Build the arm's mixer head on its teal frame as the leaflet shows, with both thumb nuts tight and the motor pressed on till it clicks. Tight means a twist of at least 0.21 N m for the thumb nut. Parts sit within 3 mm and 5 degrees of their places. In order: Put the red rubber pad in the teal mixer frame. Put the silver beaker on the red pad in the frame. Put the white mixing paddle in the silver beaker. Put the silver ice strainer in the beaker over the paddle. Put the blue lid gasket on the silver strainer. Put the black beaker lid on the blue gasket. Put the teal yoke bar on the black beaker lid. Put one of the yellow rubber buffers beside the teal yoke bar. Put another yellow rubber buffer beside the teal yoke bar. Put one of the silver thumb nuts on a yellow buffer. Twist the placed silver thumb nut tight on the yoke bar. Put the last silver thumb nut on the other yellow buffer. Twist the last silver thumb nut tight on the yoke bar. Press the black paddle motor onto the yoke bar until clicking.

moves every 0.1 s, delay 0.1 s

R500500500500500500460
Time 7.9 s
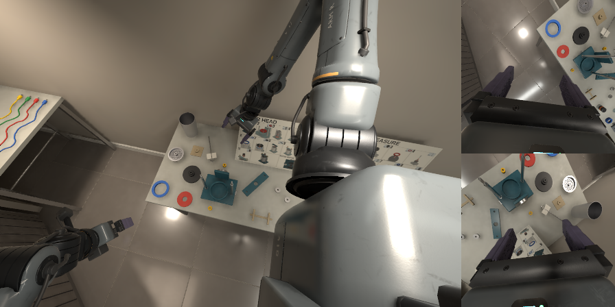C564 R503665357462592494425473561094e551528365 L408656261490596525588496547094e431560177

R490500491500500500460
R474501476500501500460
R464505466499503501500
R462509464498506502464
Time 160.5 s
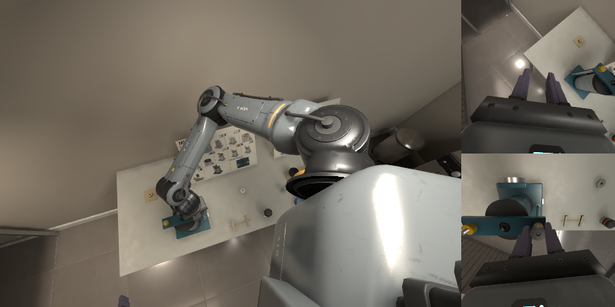C563 R463703279500600500593500538029e488605342 L411678205451581533556500583034e454588111

R501501498500551499500
R500501498501551499500
R500501498500551499500
R500501498500551500500e500501499
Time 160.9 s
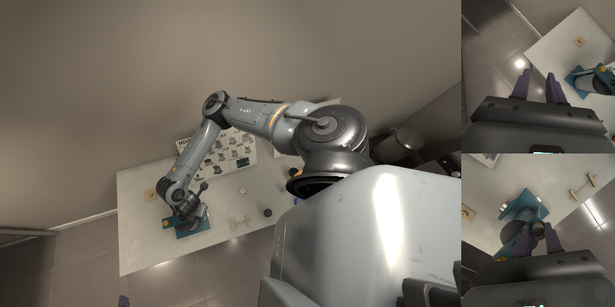C563 R463704279501600500592500462029e491610342 L411678205451581533556500583034e454588111

R500501499500551500500e497497500
R500501500500552499500e499499500
R501501500500552499500e500500500
R501501500500541500500
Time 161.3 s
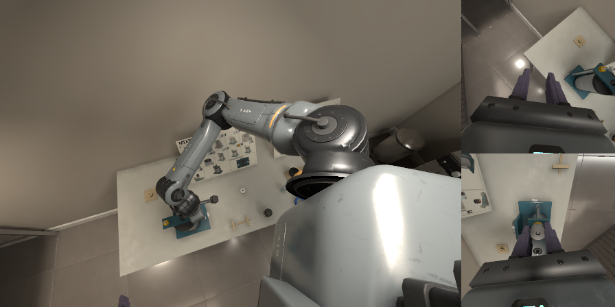C563 R463704278501600500540500408029e491610341 L411678205451581533556500583034e454588111

R500500500500521500500
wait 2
R500500500500501500510
R500500500500501500509
hold
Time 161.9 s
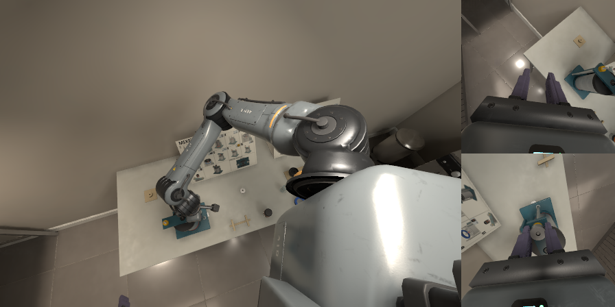C563 R463704278501600500514500401029e492611341 L411678205451581533556500583034e454588112

hold
hold
hold
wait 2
R500489500e493488502
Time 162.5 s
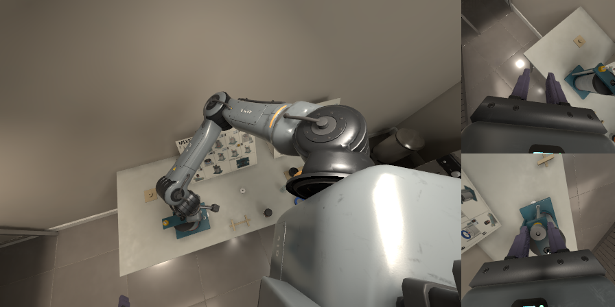C563 R463704278501600500513500401038e492611341 L411678205451581533556500583034e454588111

R500479500500496500500e486477504
R499484500500477500500e482473502
R501495500499456499500e485478500
R500499500499448499500
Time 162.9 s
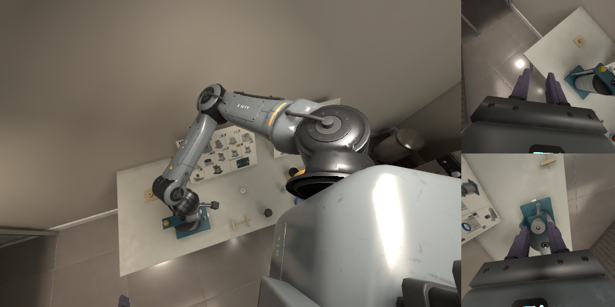C563 R463698278501600500528500404038e487603342 L411678205451581533556500583034e454589111

R500500500499446500500
R500500500499446500500
R500500500500446500500e491488497
R500500500499446500500
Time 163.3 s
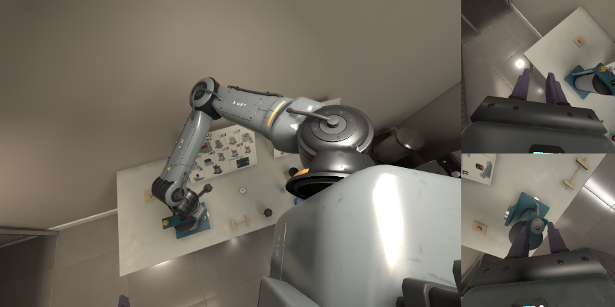C563 R463698278502600500589498455038e483598342 L411678205451581533556500583034e454588111

R500500500499446500500
R500500500499446500500
R500499499499446500500
R500499500499446501500
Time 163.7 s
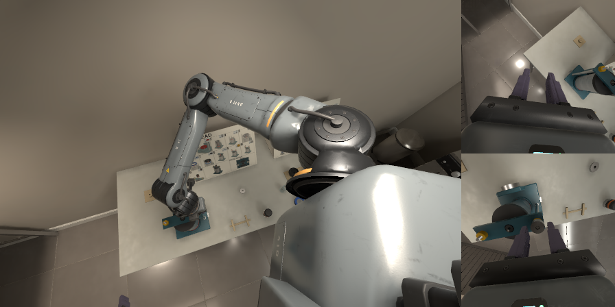C563 R463698278502600500593498536038e480593341 L411678205451581533556500583034e454589112

R503500502499450501510
R520497510500470500500
R537497518500492500500
R542509523
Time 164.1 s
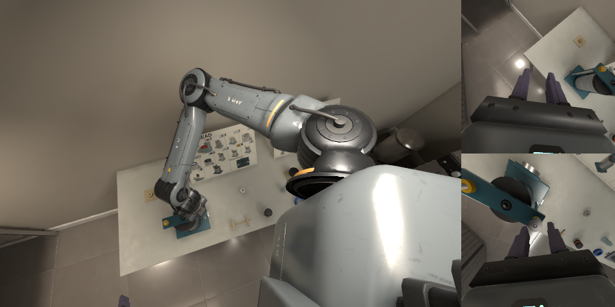C563 R467697280501600500551499586038e480589342 L410678205451581533556500583034e454589112

R538524524500502500500
R533533523e527514517
R530537523e530518515
R528538523500501501500e535521515
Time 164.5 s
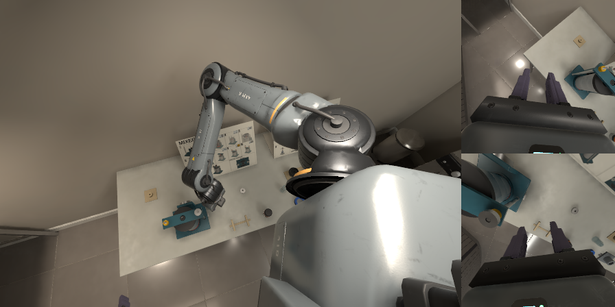C563 R484706290501600500552499586048e492594352 L411678205451581533556500583034e454589111

R529539523e534519512
R528539523e535519510
R528538523e533518507
R529538523500501500500e532517505
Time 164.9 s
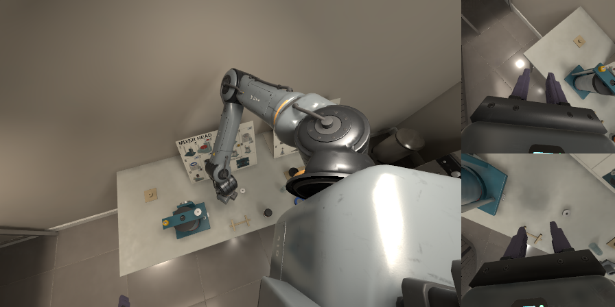C563 R496723300501600500553500585048e507603357 L411678205451581533556500583034e454589111

R528538523
R528538523
R527536522e522516497
R522529517e520514497
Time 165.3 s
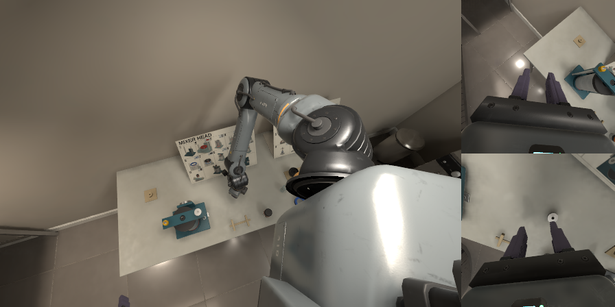C563 R509741311501600500553499585048e517610358 L411678205451581533556500583034e454588111

R517520513
R506510506
hold
hold
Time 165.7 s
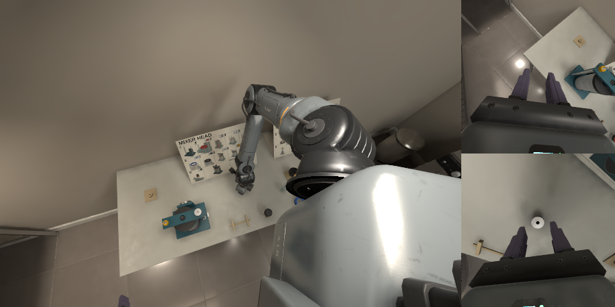C563 R516750317501600500553500585048e523614356 L411678205451581533556500583034e454588112

hold
hold
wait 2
R500514500500501501500
R499527500
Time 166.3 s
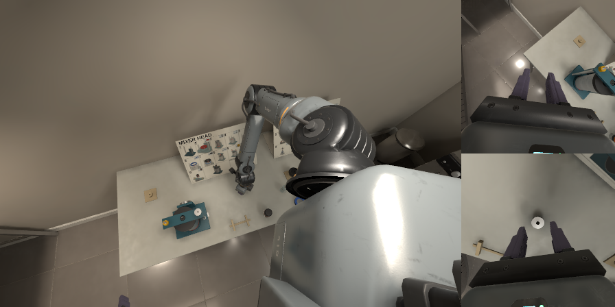C563 R516751317500600500553500584048e523614356 L411678205451581533556500583034e454588111

R500526499
R499518500
R500509501
hold
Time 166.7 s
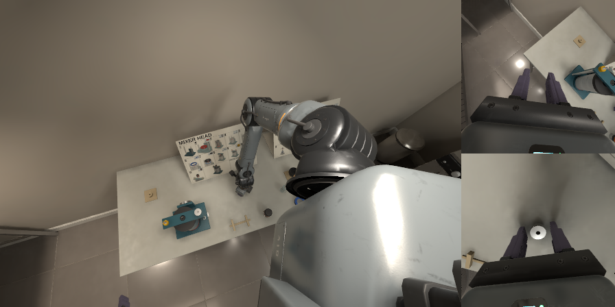C563 R516761317500600500554500584048e522622350 L411678205451581533556500583034e454588112

hold
R500500500500500500460
R500500500500500500460
R500500500500500500460
R500500500500500500460
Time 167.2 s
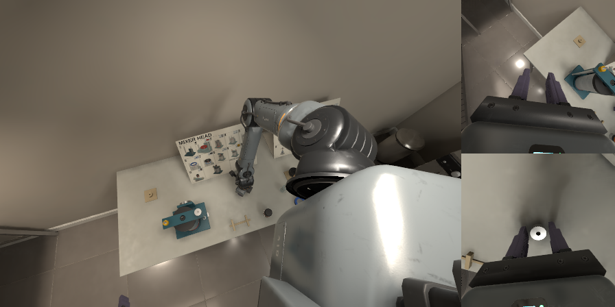C563 R516761317500600500554500584035e522622350 L411678205451581533556500583034e454588111

R500500500500500500471
hold
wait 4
R500485500
R497471500
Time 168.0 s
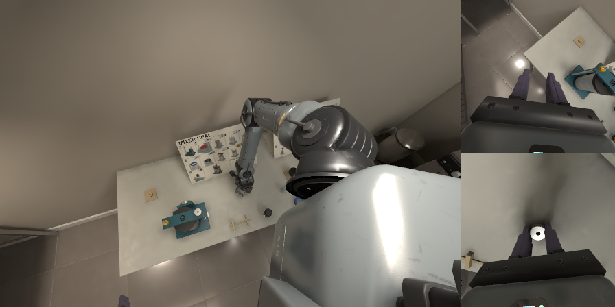C563 R516760316500600500554500584028e522622350 L411678205451581533556500583034e454588111

R483464499
R469463494e490477513
R462463492e487479510
R462463493e488481508
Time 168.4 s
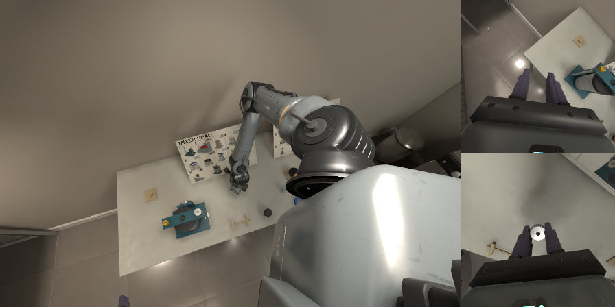C563 R507744315500600500554500584028e521612357 L410678205451581533556500583034e454588111

R463463492e487483506
R462464491e485485503
R461465489e482487500
R461465487e480489498
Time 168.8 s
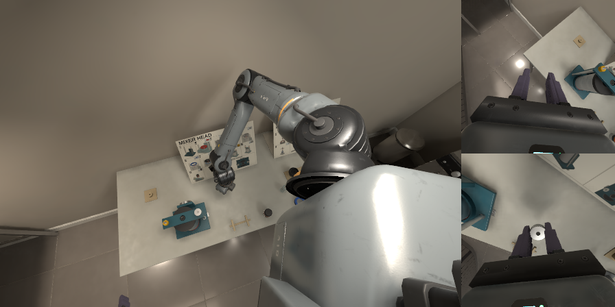C563 R490728311500600500554500584028e515605360 L411678205451581533556500583034e454589111

R462466486e478490496
R462467485e475490493
R462467482
R462468481
